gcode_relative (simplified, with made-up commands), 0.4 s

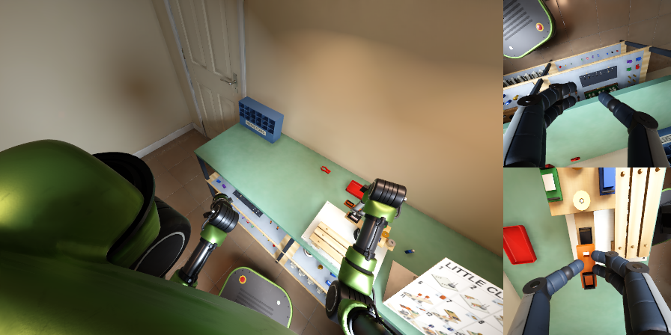R 575 -229 983, 0 1 -100, -96 29 0, 10, tips 0 -13 142, 12 14 145, -12 14 145. L 332 280 921, 25 6 -97, 55 81 19, 32, tips 0 26 145, 12 -24 146, -12 -24 146. Base. Camera 98 34 1655, 54 28 -79, 46 -89 0

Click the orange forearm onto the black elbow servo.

T1 G91 G1 X0.5 Y1.5 Z-13.0 A0.8 B1.4 C0.0 S0.0
T2 G91 G1 X0.2 Y0.3 Z-0.2
